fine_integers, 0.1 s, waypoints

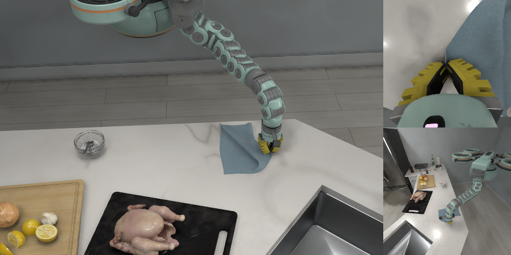R 706 -62 13, 1 0 -100, -53 -85 0, 0. Camera 1414 -1152 1279, -53 52 -67, 72 69 -3
70593,-6211,1269,30162,-8735,154,31

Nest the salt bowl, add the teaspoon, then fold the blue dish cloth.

70380,-6506,1715,30213,-8806,135,0
